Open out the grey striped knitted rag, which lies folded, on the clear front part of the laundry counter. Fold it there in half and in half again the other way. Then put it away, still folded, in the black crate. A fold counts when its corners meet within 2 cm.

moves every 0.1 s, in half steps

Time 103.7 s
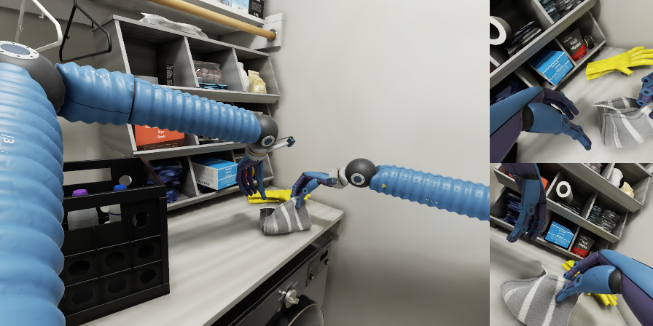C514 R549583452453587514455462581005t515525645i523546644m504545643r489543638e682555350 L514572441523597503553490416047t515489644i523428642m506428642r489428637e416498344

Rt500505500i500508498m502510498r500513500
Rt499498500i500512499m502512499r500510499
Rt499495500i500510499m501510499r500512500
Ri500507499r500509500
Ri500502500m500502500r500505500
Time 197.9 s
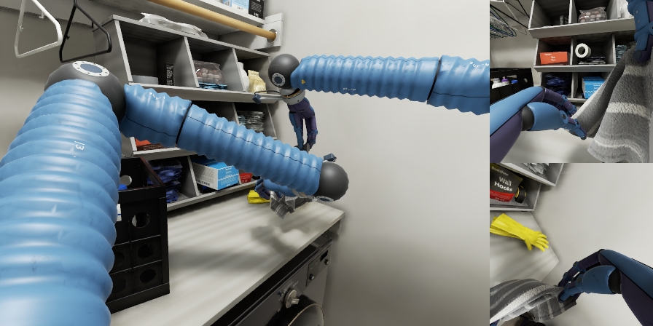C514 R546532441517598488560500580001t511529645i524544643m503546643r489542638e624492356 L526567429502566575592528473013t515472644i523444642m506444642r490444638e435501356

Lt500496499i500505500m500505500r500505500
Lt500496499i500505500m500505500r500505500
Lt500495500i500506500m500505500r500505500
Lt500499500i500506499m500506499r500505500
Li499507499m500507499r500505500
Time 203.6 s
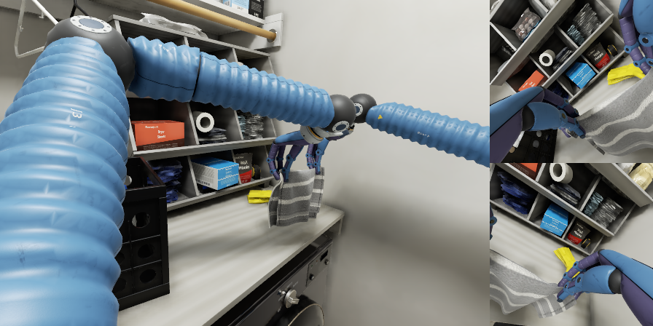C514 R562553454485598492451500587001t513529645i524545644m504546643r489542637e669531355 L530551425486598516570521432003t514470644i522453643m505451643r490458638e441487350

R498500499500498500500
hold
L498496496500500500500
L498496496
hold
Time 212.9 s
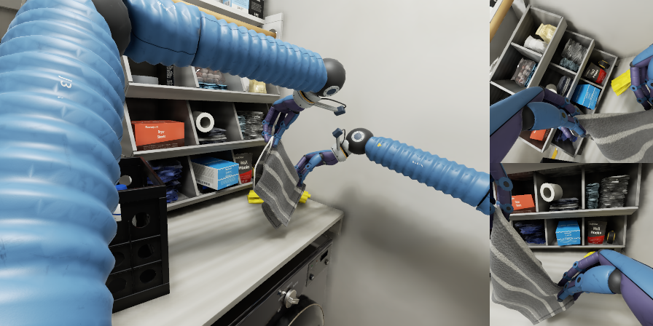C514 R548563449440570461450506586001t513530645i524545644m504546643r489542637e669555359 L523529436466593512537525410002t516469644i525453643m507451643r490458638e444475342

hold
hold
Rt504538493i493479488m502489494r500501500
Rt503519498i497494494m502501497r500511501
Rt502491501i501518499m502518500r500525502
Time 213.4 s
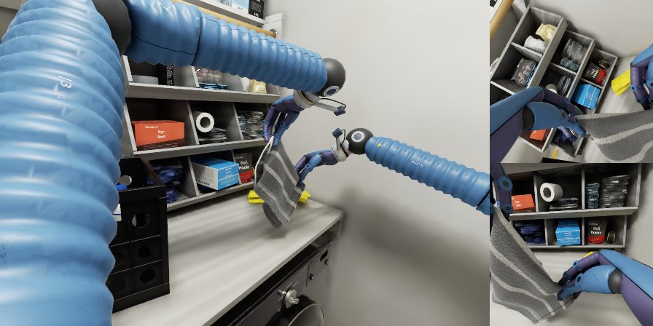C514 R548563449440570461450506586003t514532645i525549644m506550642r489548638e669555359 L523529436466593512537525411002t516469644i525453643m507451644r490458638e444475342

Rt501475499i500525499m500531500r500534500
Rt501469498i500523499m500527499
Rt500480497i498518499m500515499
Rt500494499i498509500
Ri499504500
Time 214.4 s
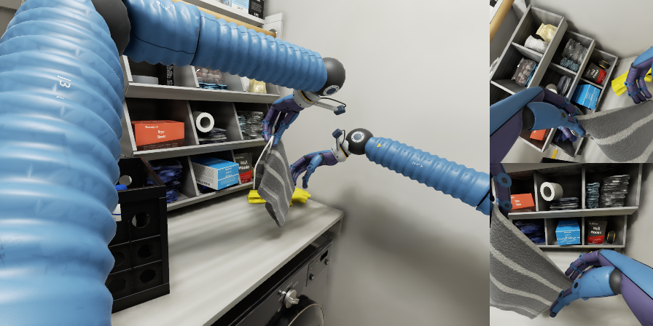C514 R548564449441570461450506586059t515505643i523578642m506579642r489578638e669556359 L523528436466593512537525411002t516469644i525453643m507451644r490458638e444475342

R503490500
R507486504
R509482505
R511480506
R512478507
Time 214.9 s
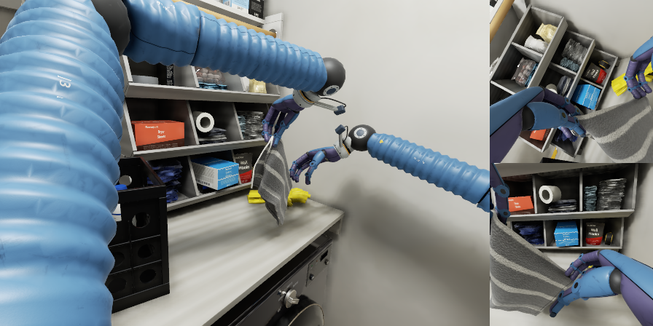C514 R551560451441570461450506586058t515505644i523578642m506579642r489578638e669554359 L523528436466593512537525411002t516469644i525453643m507451644r490458638e444475342

R514476509
R512476507
R512480505
R509484505
R507488504
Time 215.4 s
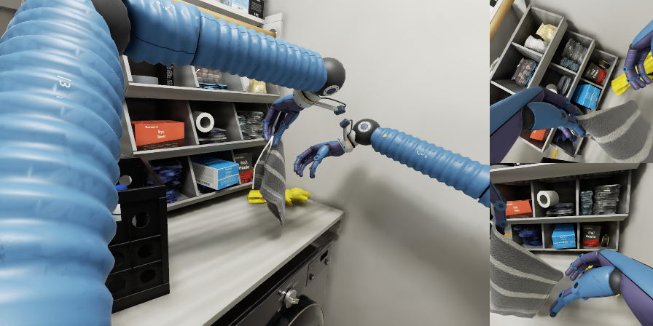C514 R554556453441570461450506586058t515505644i523578642m506579642r489578638e669553359 L523528436466593512537525411002t516469644i525453643m507451644r490458638e444475342

hold
hold
hold
hold
R497496497
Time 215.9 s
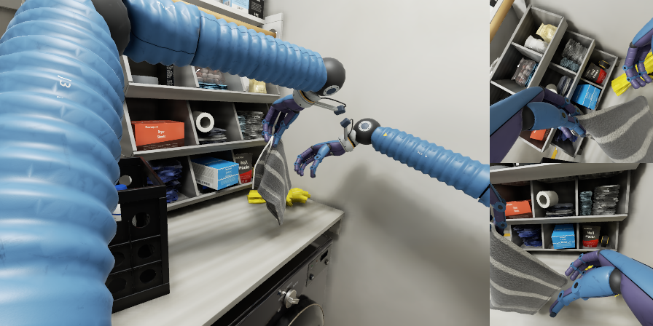C514 R555556453441570461450506586058t515505644i523578642m506579642r489578638e669552359 L523528436466593512537525411002t516469644i525453643m507451644r490458638e444475342

R494496498
R493496496
hold
hold
R497496497
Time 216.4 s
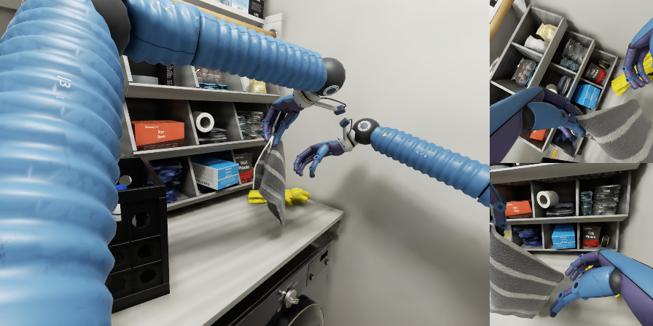C514 R554556453441570461450506586058t515505644i523578642m506579642r489578638e668552359 L523528436466593512537525411002t516469644i525453643m507451644r490458638e444475342

hold
hold
hold
hold
hold
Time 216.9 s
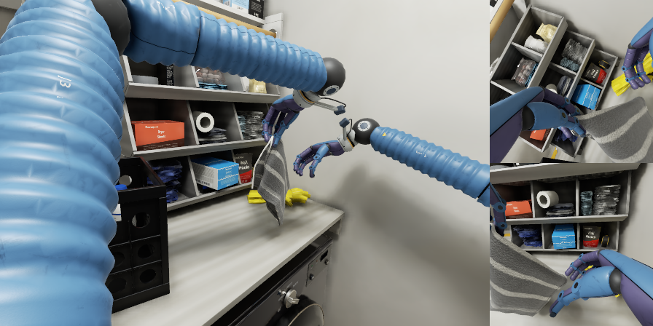C514 R554556453441570461450506586058t515505644i523578642m506579642r489578638e668552359 L523528436466593512537525411002t516469644i525453643m507451644r490458638e444475342

hold
hold
hold
hold
hold
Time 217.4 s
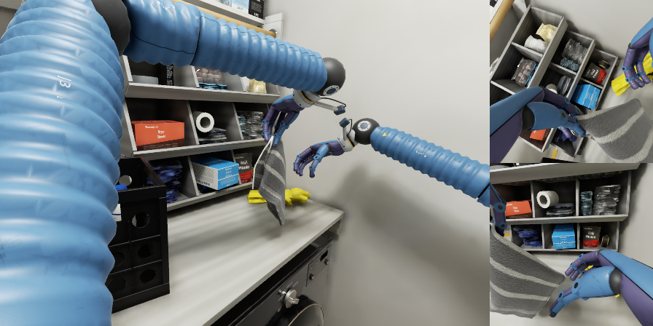C514 R554556453441570461450506586058t515505644i523578642m506579642r489578638e668552359 L523528436466593512537525411002t516469644i525453643m507451644r490458638e444475342

hold
hold
hold
hold
hold
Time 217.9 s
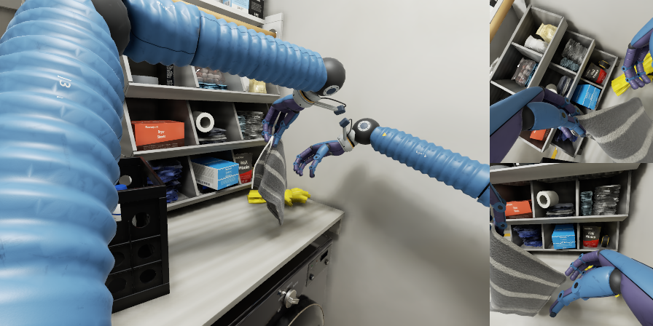C514 R554556453441570461450506586058t515505644i523578642m506579642r489578638e668552359 L523528436466593512537525411002t516469644i525453643m507451644r490458638e444475342

hold
hold
hold
hold
hold
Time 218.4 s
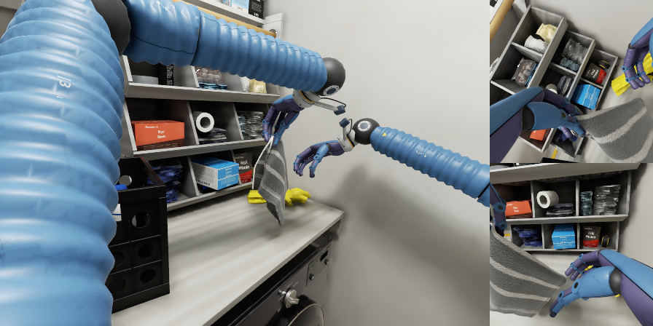C514 R554556453441570461450506586058t515505644i523578642m506579642r489578638e668552359 L523528436466593512537525411002t516469644i525453643m507451644r490458638e444475342

hold
hold
hold
hold
hold
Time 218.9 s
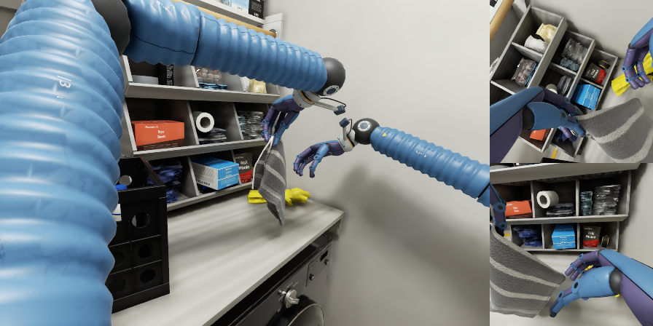C514 R554556453441570461450506586058t515505644i523578642m506579642r489578638e668552359 L523528436466593512537525411002t516469644i525453643m507451644r490458638e444475342

hold
hold
hold
hold
hold
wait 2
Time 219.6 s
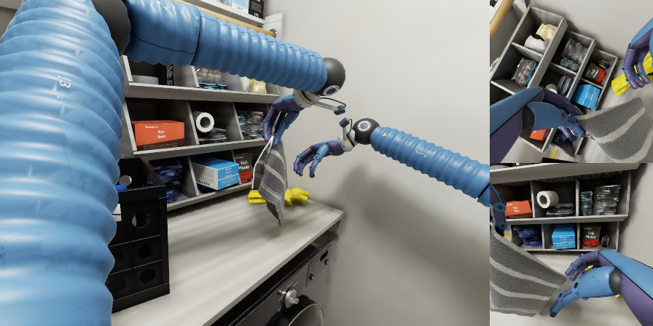C514 R554556453441570461450506586058t515505644i523578642m506579642r489578638e668552359 L523528436466593512537525411002t516469644i525453643m507451644r490458638e444475342

hold
hold
hold
L497498497500506500500
R497498495497502500500 L496498499500512500500
R495498493496502499500e493494502 L493496502500522500500
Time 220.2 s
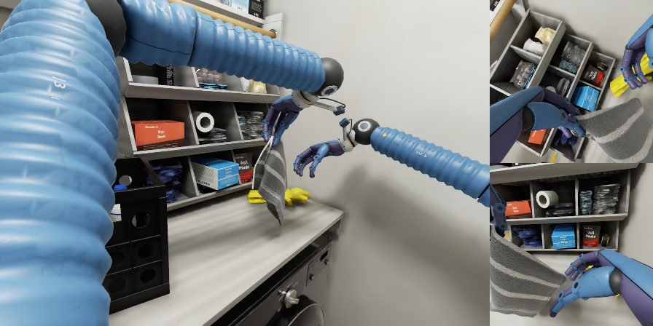C514 R554556453440570460451507587058t515505644i523578642m506579642r489578638e668552359 L523528437466593514532525409002t516469644i525453643m507451644r490458638e442476341

R495498493494502498500 L491496505500530500500e463518498
R495496493493502499500e491502505 L488498505501536498500e454516499
R492486494494502501500 L489486507501536498500e450510498
R495504491493502499500 L489502504498538499500e450526501
R496504492493502499500 L491502505498538499500t503458491m498516492
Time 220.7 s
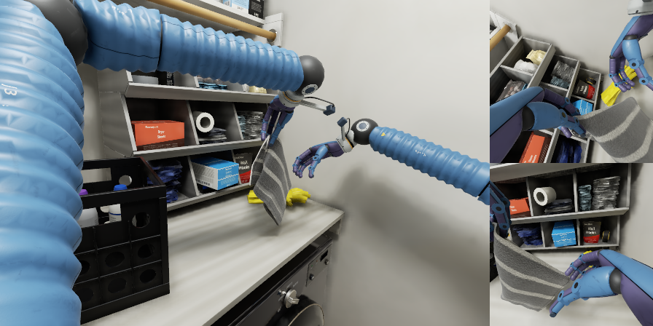C514 R553556452440568457452512587058t515505644i523578642m506579642r489578638e668551359 L521528439472593523504525403002t516468644i525453643m507451644r490458638e430480339

R497496495493502499500 L491496505501538498500
R495496493493502499500 L489496507501538498500
R496496492493502499500 L489496507500538500500
R496498492493502499500 L491496505500538500500e459534500
R498498493493502499500 L491496505501538498500e460534498
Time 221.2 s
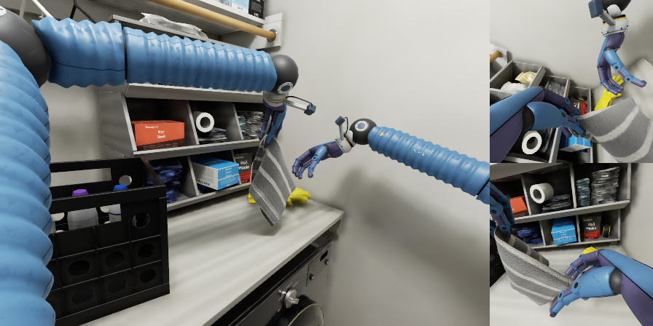C514 R552556450440565454454519587058t515505644i523578642m506579642r489578638e668550359 L519528442482593532468525409002t516468644i525453644m507451644r490458638e417488337

R498498493493502499500 L489494507500538497500
R499498492493502499500 L491496508498536499500i492524487
R498498493494502501500 L492498506500534500500t502458491
R498496493496502499500 L493498505500528500500
R499496494496502499500 L496498502498522499500
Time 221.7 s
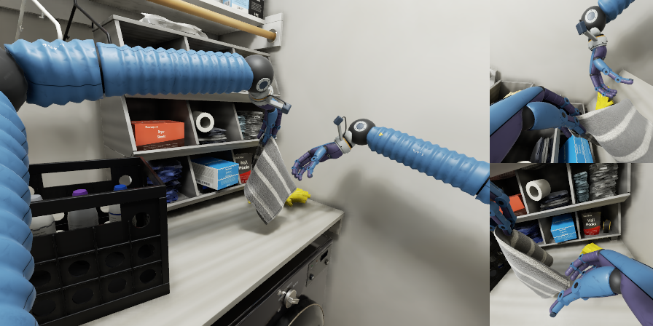C514 R551556449439563451456524586058t515505644i523578642m506579642r489578638e668550359 L518529445492593535443525422002t516468644i524452644m507452644r490458638e408496337

R499496494 L497496500500514497500
L498494499501508498500e499508504
L501496498500504500500
L503496497
hold
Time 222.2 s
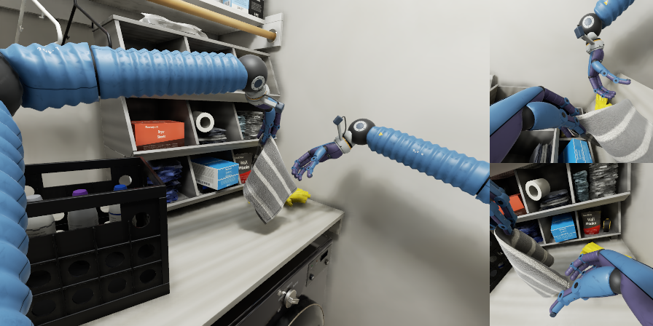C514 R551556449439562451456525586058t515505644i523578642m506579642r489578638e667550359 L518528445495593536439525425002t516468644i524452644m507452644r490458638e406498337

hold
hold
hold
hold
R504496495
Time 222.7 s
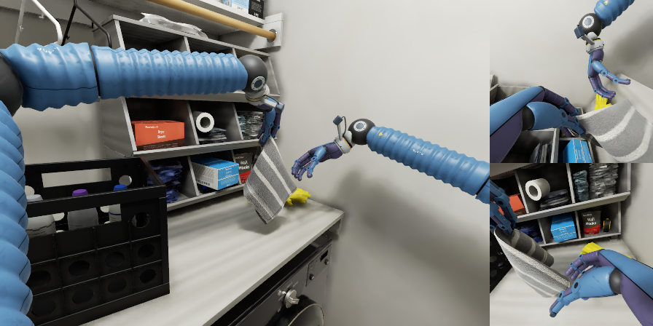C514 R551556449439562451456525586058t515505644i523578642m506579642r489578638e667550359 L518528445495593536439525425002t516468644i524452644m507452644r490458638e406498337

hold
hold
hold
hold
hold
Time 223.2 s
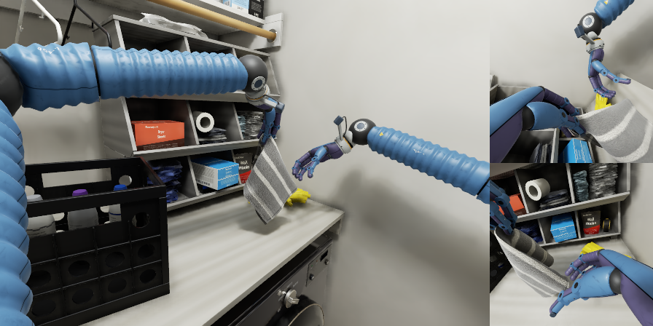C514 R552556449439562451456525586058t515505644i523578642m506579642r489578638e668550359 L518528445495593536439525425002t516468644i524452644m507452644r490458638e406498337

hold
hold
hold
hold
hold
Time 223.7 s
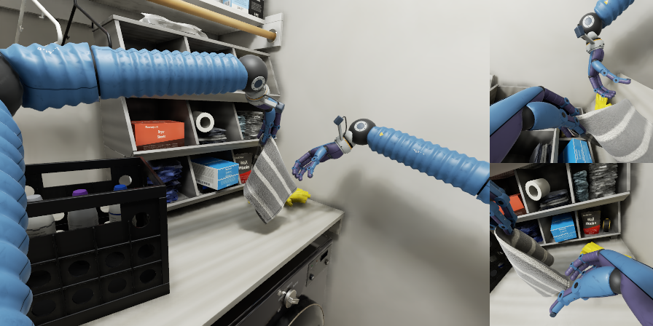C514 R552556449439562451456525586058t515505644i523578642m506579642r489578638e668550359 L518528445495593536439525425002t516468644i524452644m507452644r490458638e406498337

hold
hold
R497498500498496499500t499499500r500501500 L500496497500502500500
R495500503497494500500t500495499i500504500m500503500r500504500 L500496497500504500500
R489504507496490499500 L500496497500506500500
R485506509494486498500i500503500 L500498497500508500500
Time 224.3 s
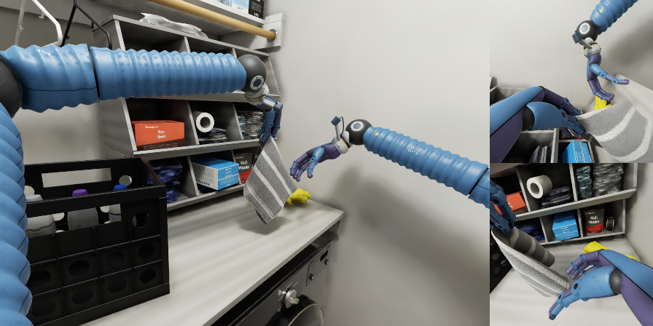C514 R550557450442561446451527583065t515502643i523582642m506581642r489582638e664550361 L518528445496593536436525427002t516468644i524452644m507452644r490458638e406499337

R480506509495482496500t500499500 L500498497500508500500
R481506510494482498500 L500496497500508500500
R481506510494482498500 L501494496500508500500
R481506510494482498500 L501494496500508500500
R483506512495482496500 L501496496500508500500
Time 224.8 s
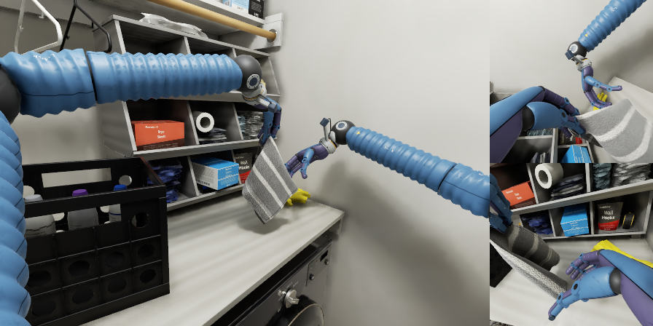C514 R545560453453559434439533572066t515501643i523582642m506581642r489582638e649551368 L518528445498593536431525432001t516468644i524452644m507452644r490458638e404501337

R484506510495482496500 L501496496500508500500
R486504507495486496500 L500498497500508500500
R489504504496488499500 L501496498500506500500
R496502502497492500500 L503496497500504500500
R498500499498496499500
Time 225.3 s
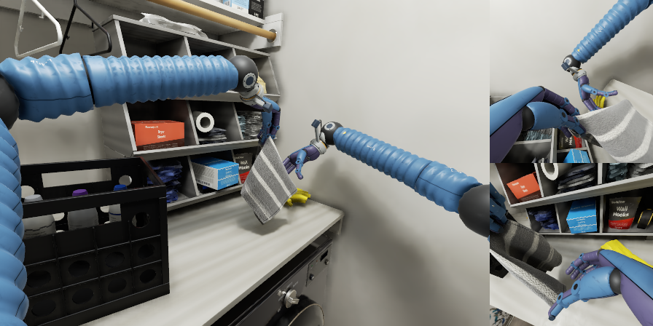C514 R543562455462557427432537564066t515501643i523582642m506581642r489582638e636550372 L517529445500593536428525436001t516468644i524452644m507452644r490458638e403503338

hold
R503496497500498500500
hold
hold
hold
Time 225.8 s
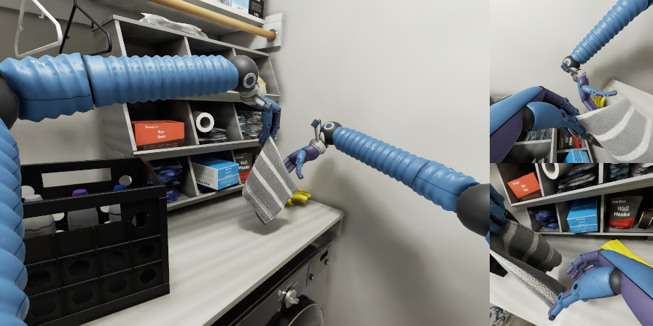C514 R543562455463557427432537563066t515501643i523582642m506581642r489582638e635550372 L517528445500593536428525436001t516468644i524452644m507452644r490458638e403503338

hold
hold
hold
hold
hold
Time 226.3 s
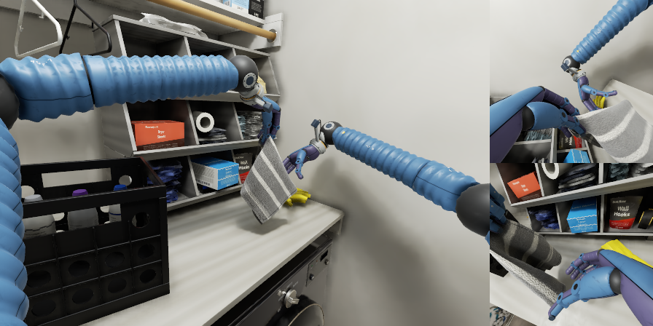C514 R543562455463557427432537563066t515501643i523582642m506581642r489582638e635550372 L517528445500593536428525436001t516468644i524452644m507452644r490458638e403503338

hold
hold
hold
hold
hold
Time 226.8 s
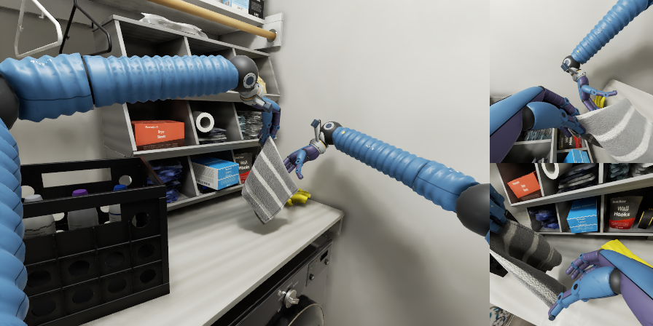C514 R543562455463557427432537563066t515501643i523582642m506581642r489582638e635550372 L517528445500593536428525436001t516468644i524452644m507452644r490458638e403503338

hold
hold
hold
hold
hold
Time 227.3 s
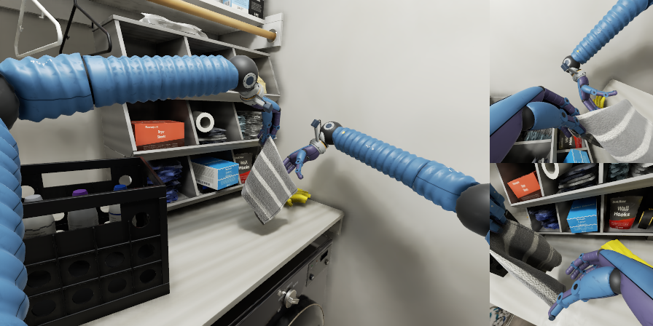C514 R543562455463557427432537563066t515501643i523582642m506581642r489582638e635550372 L517528445500593536428525436001t516468644i524452644m507452644r490458638e403503338

hold
hold
hold
hold
hold
